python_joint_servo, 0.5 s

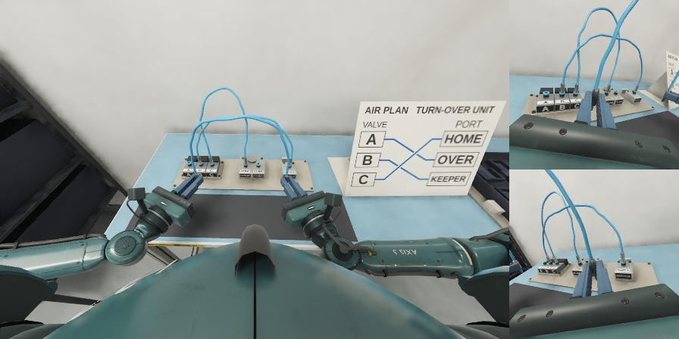R joints 40 52 -94 135 -52 -67 -84, 399 -91 122, 93 35 -5, 36 -93 0, 10. L joints 34 71 -85 135 118 47 113, 406 164 122, 90 -44 -6, -44 -90 0, 10. Torso joints 420. Base. Head 0 48. Camera 108 -1 496, 67 0 -74, 0 -100 0
right.servo_j([0.704, 0.901, -1.647, 2.357, -0.913, -1.172, -1.464])
right.gripper.move(0.010)
left.servo_j([0.600, 1.238, -1.489, 2.351, 2.052, 0.827, 1.980])
left.gripper.move(0.010)
torso.move(0.420)
base.move(0.000, 0.000, 0.000)
head.move(0.001, 0.838)

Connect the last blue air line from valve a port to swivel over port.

right.servo_j([0.703, 0.904, -1.648, 2.359, -0.916, -1.172, -1.461])
right.gripper.move(0.000)
left.servo_j([0.600, 1.237, -1.489, 2.353, 2.053, 0.828, 1.975])
left.gripper.move(0.000)
base.move(0.076, 0.064, 0.002)
